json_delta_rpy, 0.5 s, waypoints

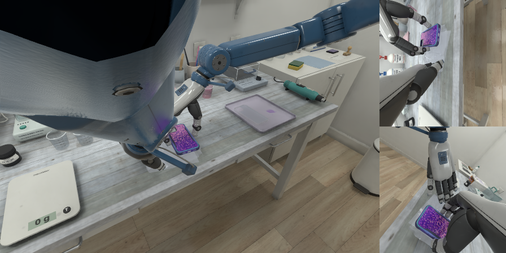R 708 -289 53, -2 3 -100, 80 61 0, 80, tips 21 15 177, 29 116 178, 6 116 178, -17 113 173, -40 113 155. L 797 -57 40, 44 39 -81, -16 92 35, 42, tips 79 -148 105, 38 -203 138, 6 -218 144, -25 -206 138, -57 -175 121. Camera 546 229 507, 19 -77 -61, -97 -25 0

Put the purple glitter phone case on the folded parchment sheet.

{"right": {"position": {"x": -8.0, "y": 10.1, "z": -9.1}, "rotation": {"roll": -11.2, "pitch": -8.4, "yaw": 0.9}, "grip": 0.48, "thumb": {"thumb_x": -0.1, "thumb_y": 7.6, "thumb_z": -0.9}, "index": {"index_x": -0.1, "index_y": -4.2, "index_z": -0.1}, "middle": {"middle_x": 0.1, "middle_y": -3.0, "middle_z": -0.4}, "ring": {"ring_x": -0.4, "ring_y": -0.1, "ring_z": 0.0}, "little": {"little_x": 0.1, "little_y": 0.3, "little_z": 0.0}}, "left": {"position": {"x": -0.8, "y": 1.5, "z": -3.6}, "rotation": {"roll": 2.0, "pitch": 0.0, "yaw": 0.0}, "grip": 0.29, "thumb": {"thumb_x": -1.0, "thumb_y": 0.1, "thumb_z": 0.2}, "index": {"index_x": 5.0, "index_y": 3.0, "index_z": 3.0}, "middle": {"middle_x": 0.4, "middle_y": 0.6, "middle_z": 0.8}, "ring": {"ring_x": 0.0, "ring_y": 0.1, "ring_z": -0.4}, "little": {"little_x": 0.0, "little_y": -0.1, "little_z": -0.1}}}
